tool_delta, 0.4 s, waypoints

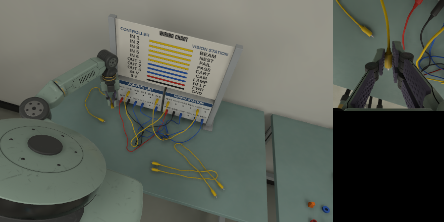R -173 904 823, 3 99 -11, 96 0 28, 12. Base. Camera 1041, 9 75 66, 99 -12 0

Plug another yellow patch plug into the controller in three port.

R488520496510499585488 B500500500
